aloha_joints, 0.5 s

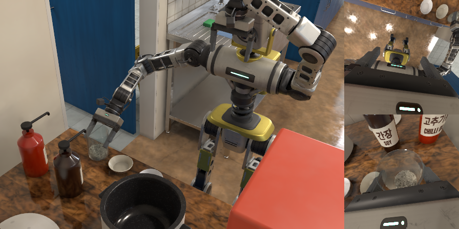R joints -8 62 1 112 -142 42 -152, 498 -406 983, 82 0 -57, 1 -100 0, 88. L joints 142 10 -80 76 -40 115 -98, 279 6 1404, 0 0 -100, 0 -100 0, 110. Torso joints 487. Camera 1303 384 1923, -70 -40 -59, -52 85 5
[2.477, 0.179, -1.404, 1.320, -0.703, 2.010, -1.714, 1.00, -0.144, 1.074, 0.011, 1.953, -2.484, 0.730, -2.646, 0.80, 0.487]

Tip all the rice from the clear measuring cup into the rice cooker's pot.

[2.477, 0.180, -1.404, 1.321, -0.702, 2.010, -1.713, 1.00, -0.139, 1.150, 0.064, 2.007, -2.413, 0.790, -2.617, 0.71, 0.488]
